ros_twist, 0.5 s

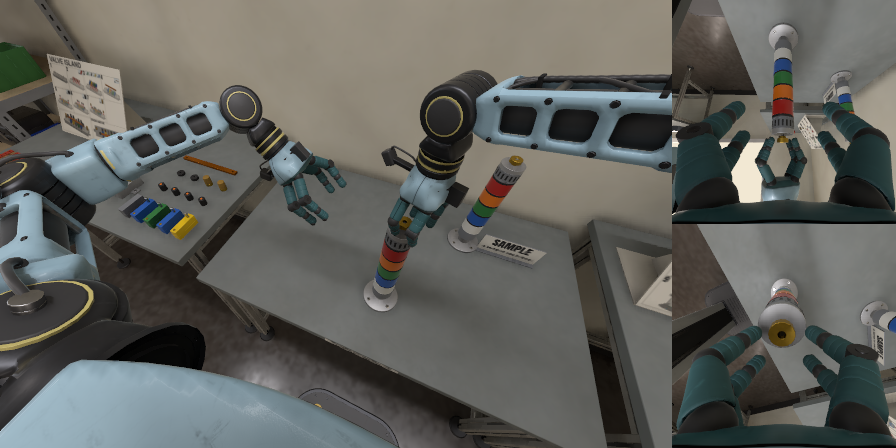R 448 20 344, -1 0 -100, 94 -35 -1, 44, tips 19 -30 131, 19 30 131, -19 30 131, -19 -30 131. L 449 201 336, 3 -70 -72, 100 4 0, 80, tips 19 48 131, 19 -48 131, -19 -48 131, -19 48 131. Base. Camera 123 33 710, 57 26 -78, 41 -91 0

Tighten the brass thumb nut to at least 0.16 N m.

right_twist: {linear: {x: 0.031, y: 0.008, z: -0.001}, angular: {x: 0.00, y: 0.01, z: 1.78}}
right_gripper: {position: 0.044}
right_thumb: {thumb_x: 0.000, thumb_y: 0.000, thumb_z: 0.000}
right_index: {index_x: 0.000, index_y: 0.000, index_z: 0.000}
right_middle: {middle_x: 0.000, middle_y: 0.000, middle_z: 0.000}
right_ring: {ring_x: 0.000, ring_y: 0.000, ring_z: 0.000}
left_twist: {linear: {x: 0.000, y: 0.000, z: 0.000}, angular: {x: 0.00, y: 0.00, z: 0.00}}
left_gripper: {position: 0.080}
left_thumb: {thumb_x: 0.000, thumb_y: 0.000, thumb_z: 0.000}
left_index: {index_x: 0.000, index_y: 0.000, index_z: 0.000}
left_middle: {middle_x: 0.000, middle_y: 0.000, middle_z: 0.000}
left_ring: {ring_x: 0.000, ring_y: 0.000, ring_z: 0.000}
cmd_vel: {linear: {x: 0.000, y: 0.000}, angular: {z: 0.000}}
